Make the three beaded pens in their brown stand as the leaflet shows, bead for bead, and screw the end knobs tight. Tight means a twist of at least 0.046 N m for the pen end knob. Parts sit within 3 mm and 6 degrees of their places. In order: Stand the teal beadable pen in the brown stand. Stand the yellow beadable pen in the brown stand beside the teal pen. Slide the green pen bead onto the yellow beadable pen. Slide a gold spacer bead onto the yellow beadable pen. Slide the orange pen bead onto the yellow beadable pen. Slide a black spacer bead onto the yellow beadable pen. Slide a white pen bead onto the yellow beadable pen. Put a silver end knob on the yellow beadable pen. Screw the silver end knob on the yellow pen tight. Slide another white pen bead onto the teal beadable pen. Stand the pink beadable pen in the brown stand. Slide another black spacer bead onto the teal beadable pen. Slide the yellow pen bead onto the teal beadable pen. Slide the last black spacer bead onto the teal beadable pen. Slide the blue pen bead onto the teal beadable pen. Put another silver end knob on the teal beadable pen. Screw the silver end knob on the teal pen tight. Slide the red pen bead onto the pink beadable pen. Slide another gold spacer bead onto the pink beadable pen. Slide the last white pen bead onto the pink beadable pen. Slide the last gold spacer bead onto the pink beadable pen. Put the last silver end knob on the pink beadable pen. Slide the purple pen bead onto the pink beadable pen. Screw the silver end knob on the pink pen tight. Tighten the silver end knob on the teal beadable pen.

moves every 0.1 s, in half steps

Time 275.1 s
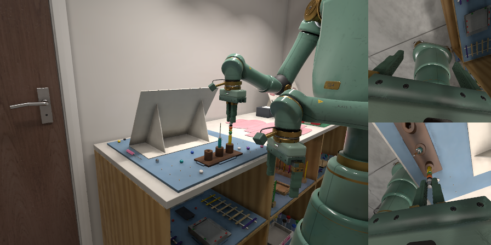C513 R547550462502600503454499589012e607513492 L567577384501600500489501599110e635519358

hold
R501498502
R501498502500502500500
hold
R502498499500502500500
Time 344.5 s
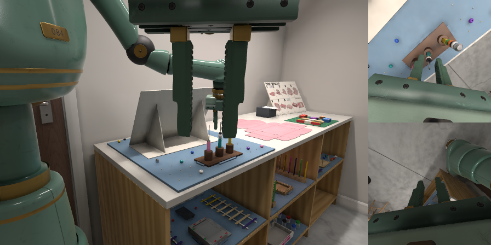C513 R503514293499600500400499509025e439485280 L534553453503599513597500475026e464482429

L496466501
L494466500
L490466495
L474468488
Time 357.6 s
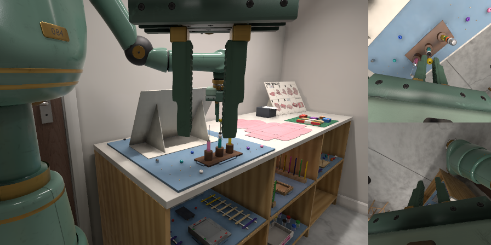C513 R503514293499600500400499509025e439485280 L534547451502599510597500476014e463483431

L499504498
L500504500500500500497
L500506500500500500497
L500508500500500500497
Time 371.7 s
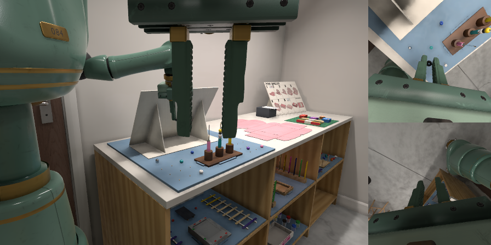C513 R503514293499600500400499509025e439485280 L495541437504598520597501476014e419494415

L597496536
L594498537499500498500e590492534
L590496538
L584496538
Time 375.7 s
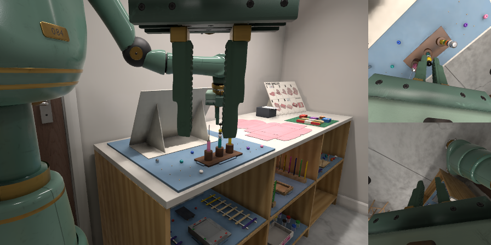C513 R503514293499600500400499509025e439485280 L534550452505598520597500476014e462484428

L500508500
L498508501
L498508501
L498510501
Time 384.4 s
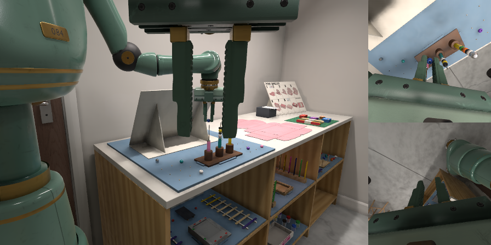C513 R503514293499600500400499509025e439485280 L523546455501600510599500487014e454487429

L538476482500500500497
L535486485500500500497
L530494489
L521498493500500500497
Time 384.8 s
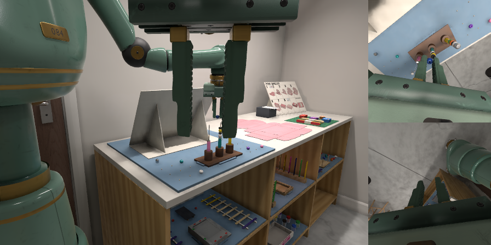C513 R503514293499600500400499509025e439485280 L531543452500600510599501487014e462484427

L511502496500500500497
L508502497499500498497
L504500499499500498497
L500500500500500500497
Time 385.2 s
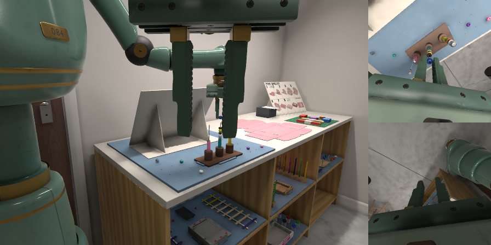C513 R503514293499600500400499509025e439485280 L533543451501600509599501487014e464483427

L498500501500500500497
L498498501500500500497
L498498501500500500497
L500500500500500500497
L500500500500500500497
L500498500500500500497
L499500498500500500497
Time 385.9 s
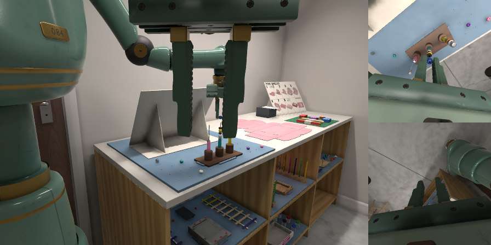C513 R503514293499600500400499509025e439485280 L533543451501600509599501487014e464483427

L500502500500500500497
L500504500500500500497
L502504499500500500497
L502504499500500500497
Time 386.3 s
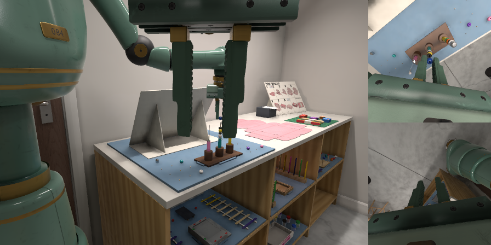C513 R503514293499600500400499509025e439485280 L533544451500600509599501487014e464483427

L500504500500500500497
L500506500499500498497
L500506500499500498497
L500506500500500500497
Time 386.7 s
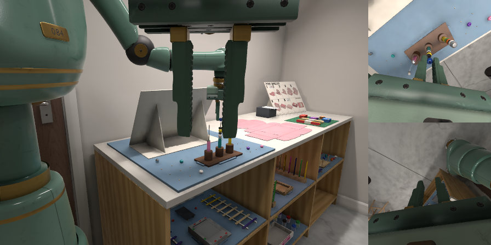C513 R503514293499600500400499509025e439485280 L534545451501600509599500487014e464483428

L500506500500500500497
L500506500500500500497
L498506501500500500497
L498500501
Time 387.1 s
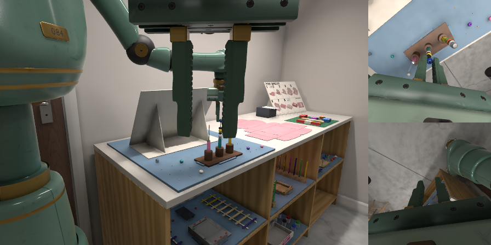C513 R503514293499600500400499509025e439485280 L534546451501600509599500487014e465482428

hold
L500500500500500500497
L500498500500500500497
L499500498500500500497
L500500500500500500497
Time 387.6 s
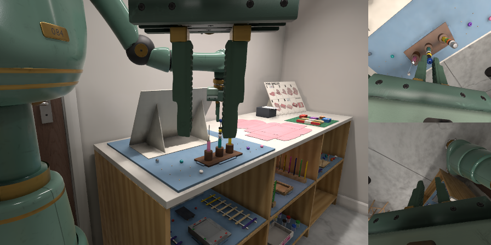C513 R503514293499600500400499509025e439485280 L534546451501600509599500487014e465482428

L500500500500500500497
L498498501500500500497
L498498501500500500497
L498498501500500500497
L498498501500500500497
L497498499500500500497
L497500499500500500497
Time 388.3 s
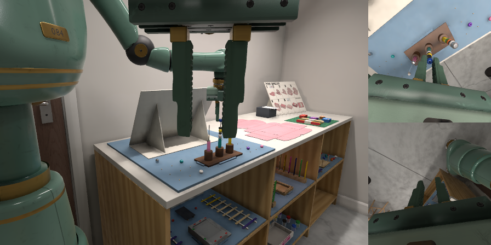C513 R503514293499600500400499509025e439485280 L533546451501600509599500487014e464483428

L500500500500500500497
L500500500500500500497
L500498500502500499497
L498498501502500499497
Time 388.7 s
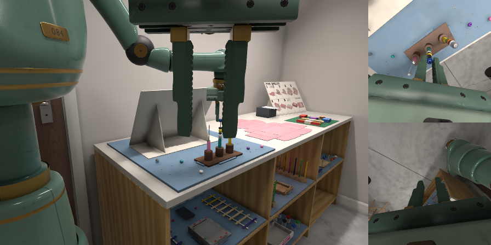C513 R503514293499600500400499509025e439485280 L533546451501600509599500487014e464483428

L498500501500500500497
L500500500500500500497
L500500500500500500497
L498502501500500500497
L498504501500500500497
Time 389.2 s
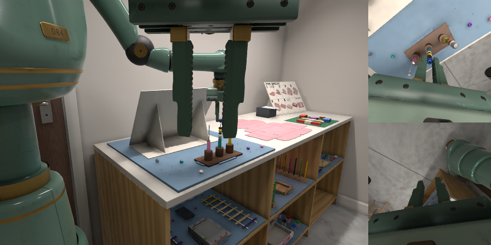C513 R503514293499600500400499509025e439485280 L533546451501600510599500487014e464483428

L498504501500500500497
L500500500
L500500500500500500497
L500500500500500500497
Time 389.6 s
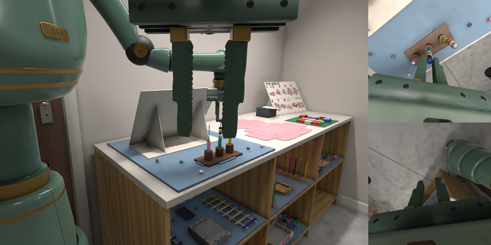C513 R503514293499600500400499509025e439485280 L533546451501600510599500487014e464483428

L498500501500500500497
L498500501500500500497
L500500500500500500497
L500500500500500500497
L500500500500500500497
L497500499500500500497
L497500499500500500497
L500500500500500500497
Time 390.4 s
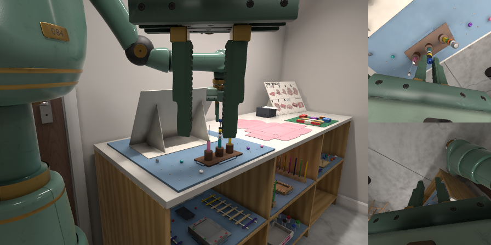C513 R503514293499600500400499509025e439485280 L533546451501600510599500487014e464483427

L500500500500500500497
L500500500500500500497
L500500500500500500497
L500498500500500500497
L499498498500500500497
L499498498500500500497
L499498498500500500497
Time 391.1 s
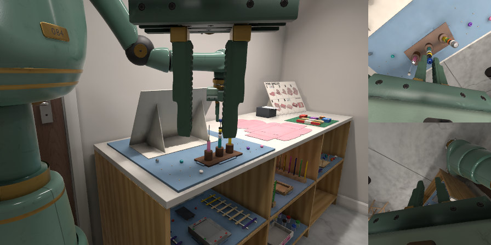C513 R503514293499600500400499509025e439485280 L533546451501600510599500487014e464483427

L499498498500500500497
L497500499500500500497
L498500501500500500497
L498502501500500500497
L500502500500500500497
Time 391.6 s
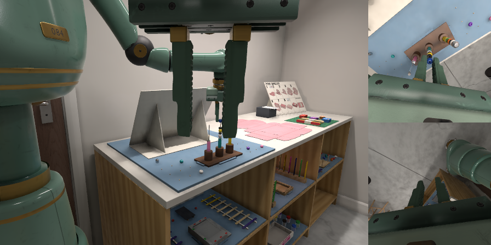C513 R503514293499600500400499509025e439485280 L533546451501600510599500487014e464483427

L500504500500500500497
L500504500500500500497
L500502500500500500497
L500502500500500500497
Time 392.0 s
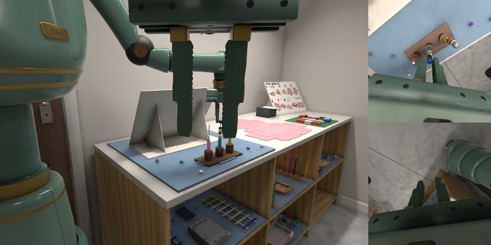C513 R503514293499600500400499509025e439485280 L533547451501600510599501487014e464483427

L500504500500500500497
L500506500500500500497
L500506500500500500497
L500508500500500500497
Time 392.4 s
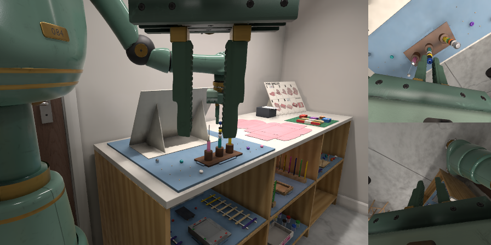C513 R503514293499600500400499509025e439485280 L533549451500600510599501487014e465482428

L498508501500500500497
L498508501499500498497
L500508500499500498497
L500504500500500500497
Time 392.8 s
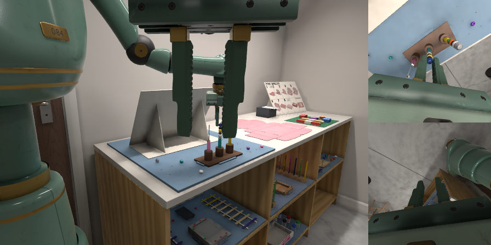C513 R503514293499600500400499509025e439485280 L533551451501600509599500487014e465482428

L500500500500500500497
L500498500500500500497
L498500501500500500497
L497500499500500500497
L499500498500500500497
L500498500500500500512
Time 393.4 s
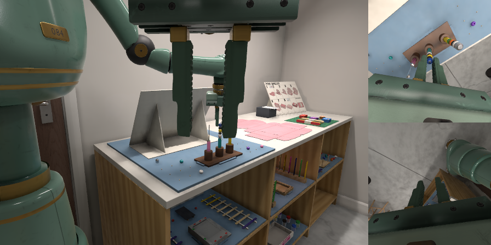C513 R503514293499600500400499509025e439485280 L533551451501600509599500487014e465482428

hold
hold
hold
hold
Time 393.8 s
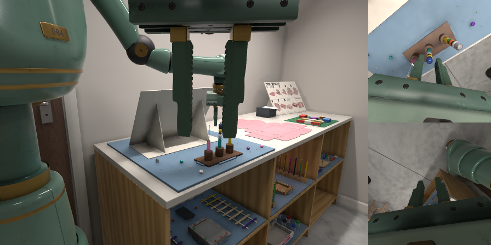C513 R503514293499600500400499509025e439485280 L533551451501600509599500487026e465482428

L499496498
L499492498
L499484498
L497474499
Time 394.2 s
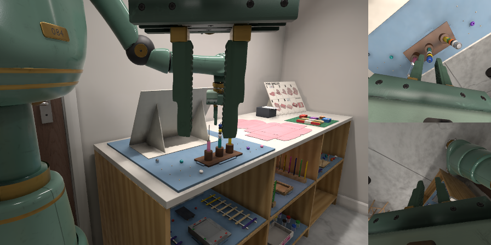C513 R503514293499600500400499509025e439485280 L533549451501600510599500487026e464483427

L489470500498500501500
L477470495496500501500
L457476488492500503500
L437482484490500501503
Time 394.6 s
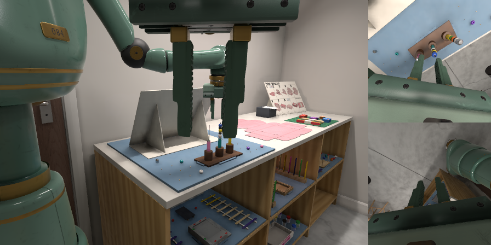C513 R503514293499600500400499509025e439485280 L529543450501600507599500487026e460486425

L419496480490500501500
L407510478491500503497e419530476
L403524479
L405534483496500501497
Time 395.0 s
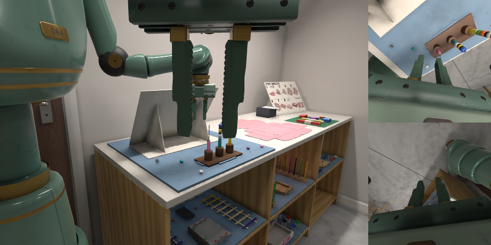C513 R503514293499600500400499509025e439485280 L510544445500600501599500487026e443492420

L404540485496500501497
L405542485
L412546485e412502497
L418550484
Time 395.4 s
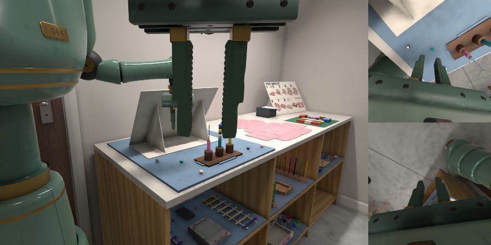C513 R503514293499600500400499509025e439485280 L490553442500600499599500487023e423494417

L427558486
L438562488
L450560490
L463550492
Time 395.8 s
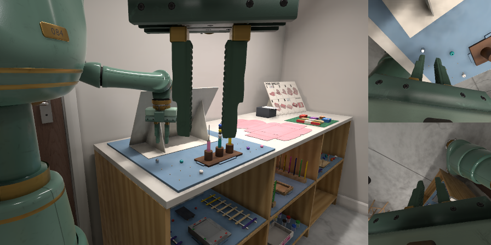C513 R503514293499600500400499509025e439485280 L478564439499600499599501487023e411493417

L475540494
L486530496
L495524498
L497520499
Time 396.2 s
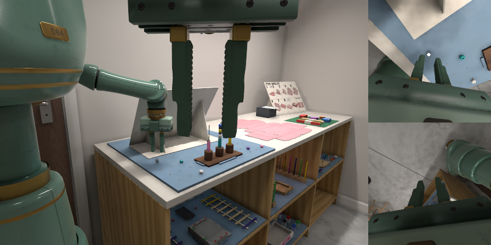C513 R503514293499600500400499509025e439485280 L473573438499600499599501487023e410492418

L500518500
L500514500
L500510500
L498506501
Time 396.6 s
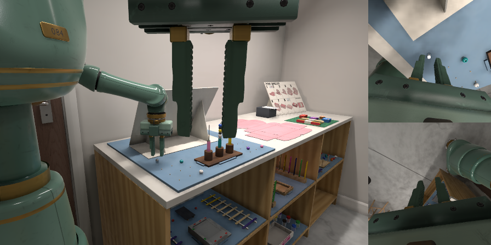C513 R503514293499600500400499509025e439485280 L473577438499600499599501487023e411493418

hold
hold
L500500500
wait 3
L500510500
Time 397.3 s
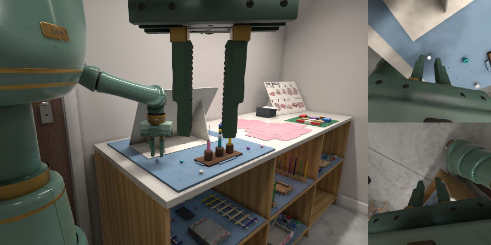C513 R503514293499600500400499509025e439485280 L473577438499600499599500487023e411493418

L499522498
L499528498
L497524499
L498514501
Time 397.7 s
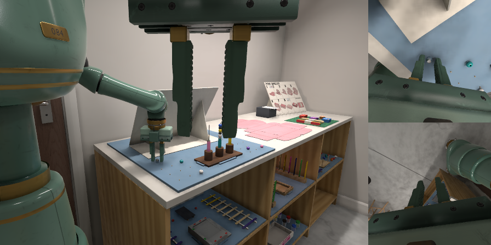C513 R503514293499600500400499509025e439485280 L473582438499600499599501487023e413493419

hold
hold
L500498500500500500497
L500500500500500500497
